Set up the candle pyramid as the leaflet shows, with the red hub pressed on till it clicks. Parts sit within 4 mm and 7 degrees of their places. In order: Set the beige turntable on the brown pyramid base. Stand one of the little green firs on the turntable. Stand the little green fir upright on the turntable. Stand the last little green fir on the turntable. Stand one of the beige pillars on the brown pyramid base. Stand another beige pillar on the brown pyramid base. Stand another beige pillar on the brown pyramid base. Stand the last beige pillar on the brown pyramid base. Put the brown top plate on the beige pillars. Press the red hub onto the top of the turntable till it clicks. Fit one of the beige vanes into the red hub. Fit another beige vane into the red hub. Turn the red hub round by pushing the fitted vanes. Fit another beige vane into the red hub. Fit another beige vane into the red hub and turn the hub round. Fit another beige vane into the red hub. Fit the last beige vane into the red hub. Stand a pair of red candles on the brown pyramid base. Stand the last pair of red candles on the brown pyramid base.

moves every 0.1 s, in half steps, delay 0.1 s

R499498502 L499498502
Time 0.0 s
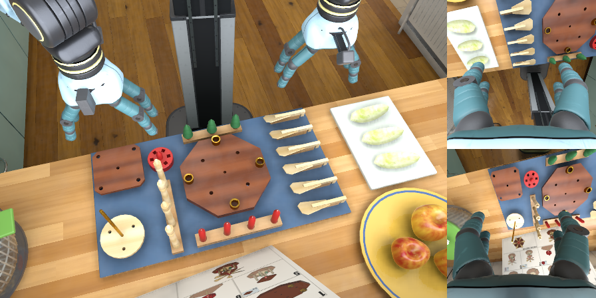C559 R452613332499600501600501508112t519434631i519566631m481566631r481434631e400573387 L541615363501600500400501492112t519566631i519434631m481434631r481566631e594578415

hold
hold
R500500504
L500500504
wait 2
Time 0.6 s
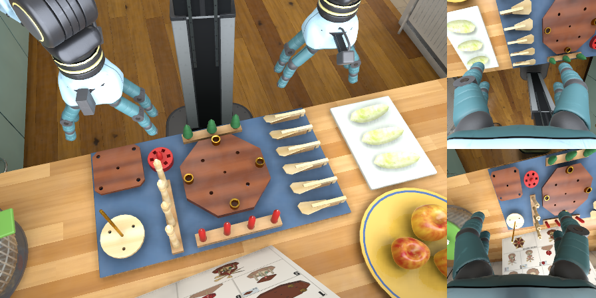C559 R452613332499600501600501508112t519434631i519566631m481566631r481434631e400573387 L541615363501600500400501492112t519566631i519434631m481434631r481566631e594578415

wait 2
R499500502t500501500i500499500m500499500r500501500
R498500499498500499500t500503501i500495502m500495502r500505502
R496502495496500500500t500509503i500485504m500485504r500515504
R494506487493498500500t500504500i500496500m500496500r500504500
R491512480489496498500t500508499i500493498m500493498r500507498
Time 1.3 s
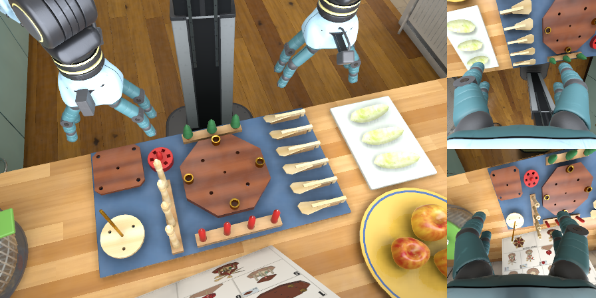C559 R452613331500600500600500508108t519437632i519562633m481562633r481438633e400573387 L541615363501600500400501492112t519566631i519434631m481434631r481566631e594578415

R490516470485496498500t500507498i500496497m500496497r500504497
R488520462482496498500t500503501i500495501m500495501r500505501
R486520458481496497500t500516501i500474501m500474501r500526501
R484522454481496497500t500508500i500492500m500492500r500508500
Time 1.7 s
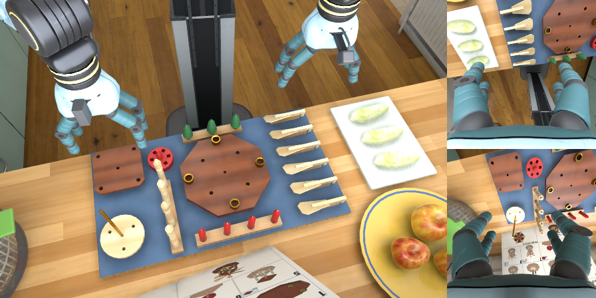C559 R450616326500600492600500510092t519446632i519554632m481554632r481446632e399574387 L541615363501600500400501492112t519566631i519434631m481434631r481566631e594578415

R484522454478496498500t500507498i500494498m500494498r500506498
R485524455478494498500t500506499i500496498m500496498r500504498
R486522458478494498500t500509499i500492499m500492499r500508499
R485520460479494496500t500511499i500490499m500490499r500510499
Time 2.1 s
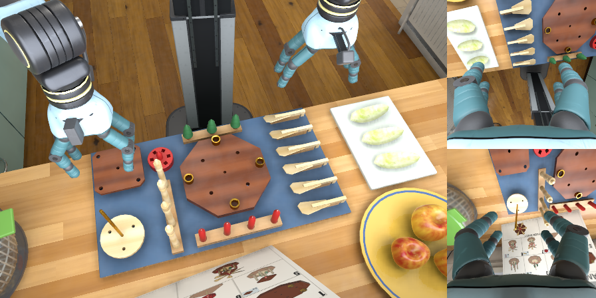C559 R448620317502598481599500513071t519455631i519543632m481543632r481457632e398576387 L541615363501600500400501492112t519566631i519434631m481434631r481566631e594578415

R485518464481496497500t500511500i500489500m500489500r500511500
R489516469485496498500t500512500i500488500m500488500r500512500
R492512479488498500500i500491500m500491500r500509500
R495508485491498499500t500510498i500484496m500484496r500516496
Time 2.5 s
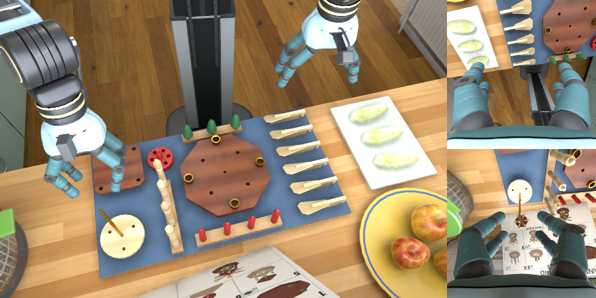C559 R446624310504595470599500516045t519469631i519531631m481531631r481469631e396579387 L541615363501600500400501492112t519566631i519434631m481434631r481566631e594578415

Rt500504500i500496500m500496500r500504500
Rt500511497i500484495m500484495r500516495
Rt500499501i500502501m500502501r500498501
Rt500499501i500503501m500503501r500497501
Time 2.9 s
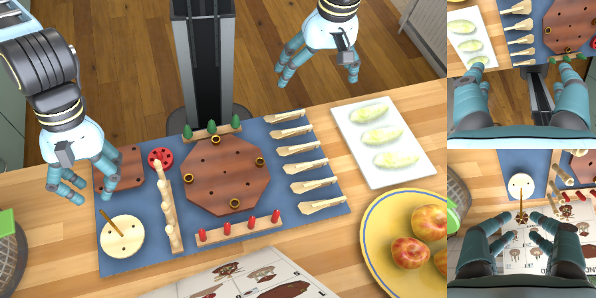C559 R445625308505594467599501516026t519478630i519520630m481520630r481480630e395580387 L541615363501600500400501492112t519566631i519434631m481434631r481566631e594578415

hold
hold
hold
R500498504
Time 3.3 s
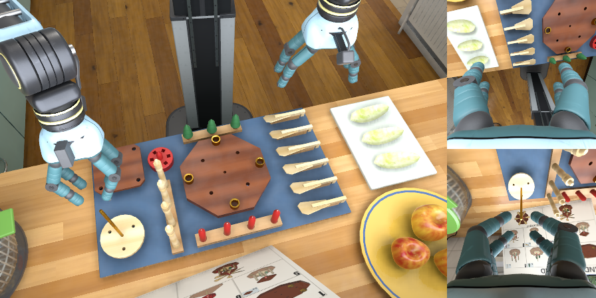C559 R445625308505594467599501516029t519477631i519522631m481522631r481478631e395580387 L541615363501600500400501492112t519566631i519434631m481434631r481566631e594578415

R499496506
hold
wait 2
R500502500
R501504498
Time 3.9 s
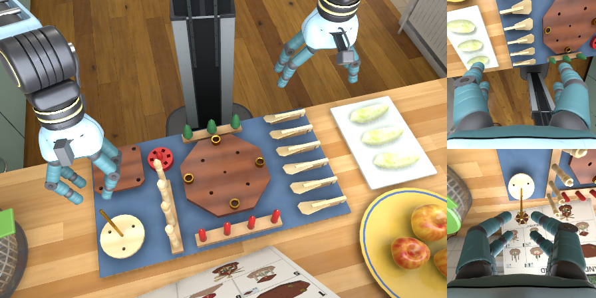C559 R445624308505594467599501516029t519477631i519522631m481522631r481478631e395580387 L541615363501600500400501492112t519566631i519434631m481434631r481566631e594578415

R500510496
R503514492t500502500i500499500m500499500r500501500
R503520488t500501500
R503526483
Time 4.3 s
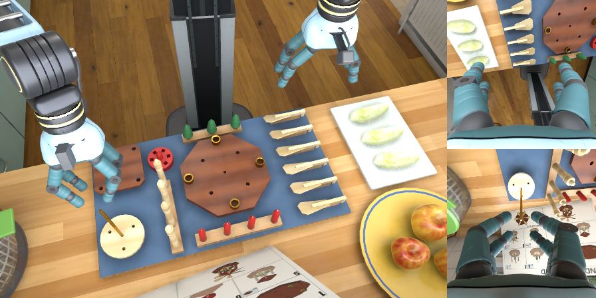C559 R445626307505594467599501517029t519477631i519522631m481522631r481478631e396580387 L541615363501600500400501492112t519566631i519434631m481434631r481566631e594578415

R503530483t500504499i500494499m500494499r500506499
R502530482t500501500i500499500m500499500r500501500
R502530482t500505499i500494499m500494499r500506499
R502530485t500501500i500500501m500500501r500500501
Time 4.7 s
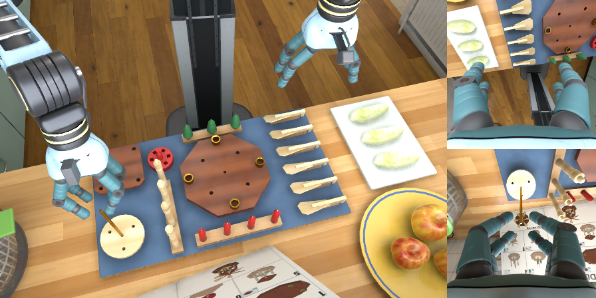C559 R446631303505594467599501516023t519480631i519519630m481519630r481481630e399582385 L541615363501600500400501492112t519566631i519434631m481434631r481566631e594578415

R502530485500502500500t500500501
R502526485t500499501
R502524485t500499500i500501500m500501500r500499500
R500520488
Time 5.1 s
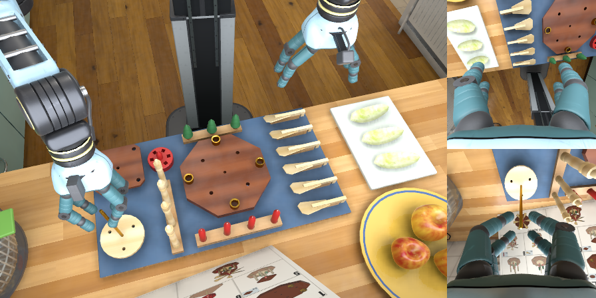C559 R447636300505594467599500516022t519481631i519519631m481519631r481481631e402585384 L541615363501600500400501492112t519566631i519434631m481434631r481566631e594578415

R500514493
R499508497
R500504500
hold
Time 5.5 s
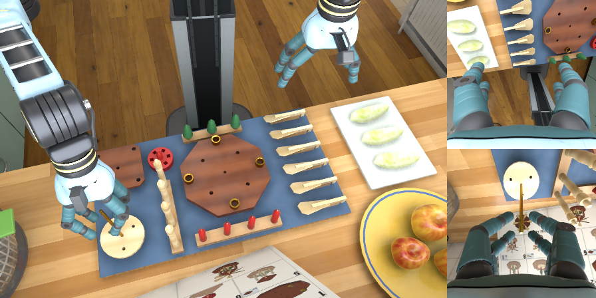C559 R447640298505594467599500516022t519481631i519519631m481519631r481481631e404586383 L541615363501600500400501492112t519566631i519434631m481434631r481566631e594578415

hold
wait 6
Rt500505500i500495500m500495500r500505500
hold
hold
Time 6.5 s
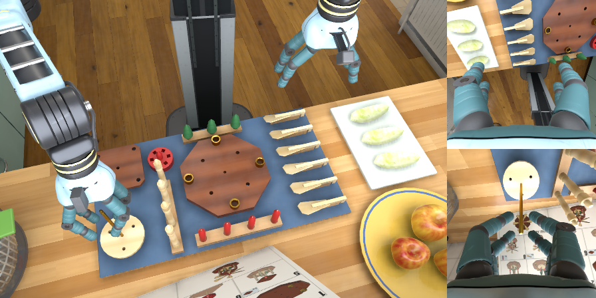C559 R447640298505594467599500516021t519481631i519519631m481519631r481481631e405587383 L541615363501600500400501492112t519566631i519434631m481434631r481566631e594578415

Rt500505500i500495500m500495500r500505500
Rt500505500i500495500m500495500r500505500
Ri500495500m500495500r500505500
Rt500505500i500495500m500495500r500505500
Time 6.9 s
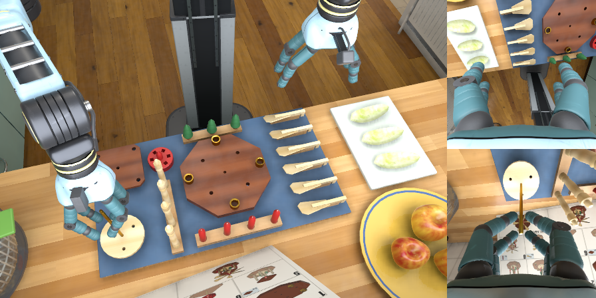C559 R447640298505594467599500516009t519488631i519513631m481513631r481487631e405587383 L541615363501600500400501492112t519566631i519434631m481434631r481566631e594578415

Rt500505500i500495500m500495500r500505500
Rt500499500i500499500m500495500r500505500
Rt500501500i500498500m500497500r500503500
Rt500505498i500492497m500495498r500505498
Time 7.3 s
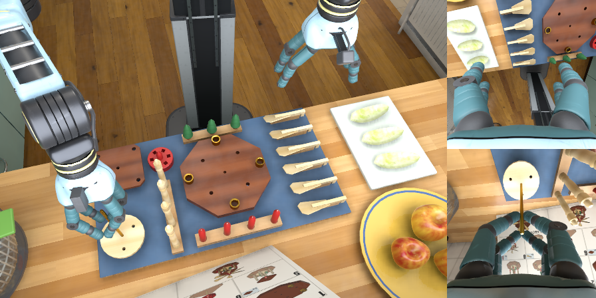C559 R447640298505594467599500516003t519491632i519510632m481508631r481492631e405587383 L541615363501600500400501492112t519566631i519434631m481434631r481566631e594578415

Rt500510496i500487494m500489494r500511494
Rt500512494i500483491m500485491r500515491
Rm500486492r500514492
Rt500511495i500483492m500486493r500514493
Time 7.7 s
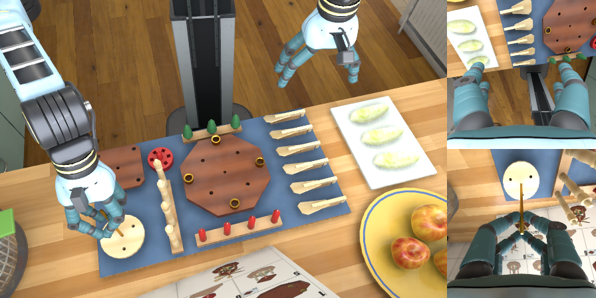C559 R447640298505594467599500516000t519492631i519509631m481506630r481494630e405587383 L541615363501600500400501492112t519566631i519434631m481434631r481566631e594578415

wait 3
R498496503
R499494502
R501490503
R501488503
R500482504
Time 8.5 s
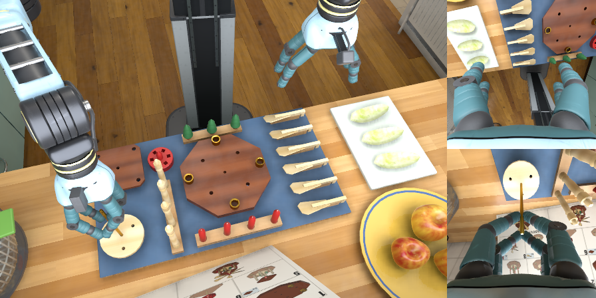C559 R447639298505594467599500516000t519492631i519509631m481506630r481494630e405586383 L541615363501600500400501492112t519566631i519434631m481434631r481566631e594578415

R500480504
R500476504
R500474507
R500472512
